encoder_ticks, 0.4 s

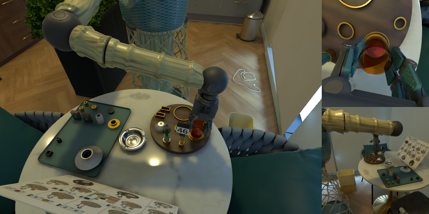R joints 81 24 80 90 82 81 -84, 757 2 841, -3 -7 -100, 47 88 -7, 50. Torso joints 717. Camera 1170 -229 1431, -68 13 -72, 22 98 -3
2975,2322,2961,3074,2982,2971,1091,50,717

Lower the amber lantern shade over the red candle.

2964,2341,2973,3095,2965,2950,1094,45,716
